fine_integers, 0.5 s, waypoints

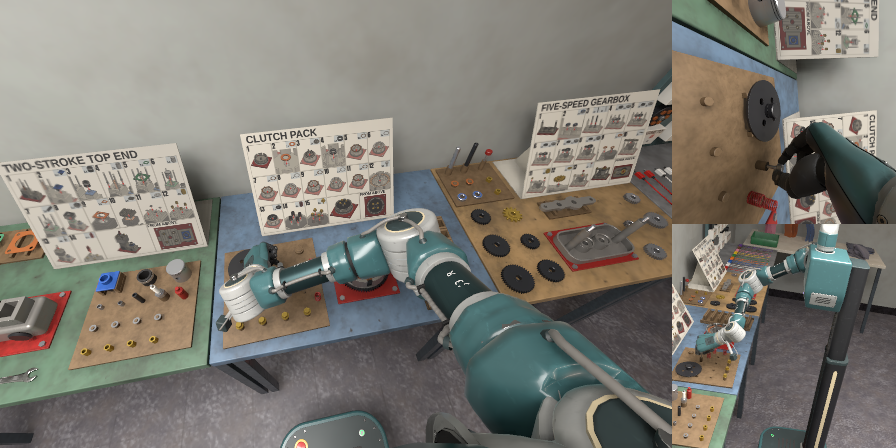R 515 66 858, 31 -55 -78, 88 48 1, 2, tips 16 35 124, 16 59 125, 7 45 64, -10 43 57, -22 42 51. Base. Head -11 53. Camera 127 -15 1528, 59 -11 -80, -19 -98 0
51520,6553,85757,12810,21624,-4490,174,1590,3518,12432,1569,5887,12531,672,4497,6351,-1010,4280,5663,-2183,4167,5147,0,0,0,-1924,9243

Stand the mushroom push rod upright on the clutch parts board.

51509,6545,85498,12810,21623,-4491,0,1660,4358,12173,1697,4989,12250,668,4495,6335,-1019,4300,5635,-2146,4168,5146,23,16,5,-1930,9238
